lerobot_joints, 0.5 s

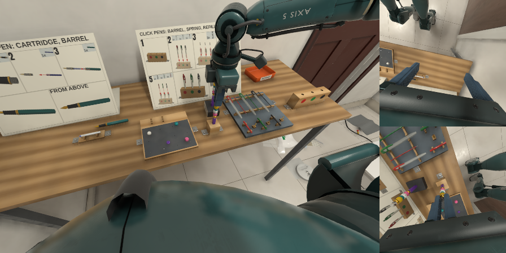R joints 123 44 -125 110 -71 73 156, 432 -207 155, 0 0 -100, -98 18 0, 9. L joints 8 113 13 120 121 -96 33, 311 365 288, 0 0 -100, 0 100 0, 110. Torso joints 353. Base. Head -16 51. Camera 103 -21 476, 61 -18 -77, -28 -96 0
{"right_j1.pos": 122.8, "right_j2.pos": 44.5, "right_j3.pos": -124.9, "right_j4.pos": 109.8, "right_j5.pos": -71.4, "right_j6.pos": 73.0, "right_j7.pos": 155.9, "right_grip.pos": 8, "left_j1.pos": 8.0, "left_j2.pos": 113.3, "left_j3.pos": 13.1, "left_j4.pos": 120.4, "left_j5.pos": 120.9, "left_j6.pos": -95.5, "left_j7.pos": 33.0, "left_grip.pos": 100, "t1.pos": 353.2, "forward.pos": 0.0, "left.pos": 0.0, "turn_left.pos": 0.0, "pan.pos": -16.1, "tilt.pos": 50.6}

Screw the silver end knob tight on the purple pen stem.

{"right_j1.pos": 122.6, "right_j2.pos": 44.5, "right_j3.pos": -124.8, "right_j4.pos": 109.8, "right_j5.pos": -71.6, "right_j6.pos": 73.0, "right_j7.pos": 155.0, "right_grip.pos": 22, "left_j1.pos": 8.0, "left_j2.pos": 113.3, "left_j3.pos": 13.1, "left_j4.pos": 120.4, "left_j5.pos": 120.9, "left_j6.pos": -95.5, "left_j7.pos": 33.0, "left_grip.pos": 100, "t1.pos": 353.2, "forward.pos": -0.2, "left.pos": -0.2, "turn_left.pos": 0.0, "pan.pos": -16.1, "tilt.pos": 50.6}
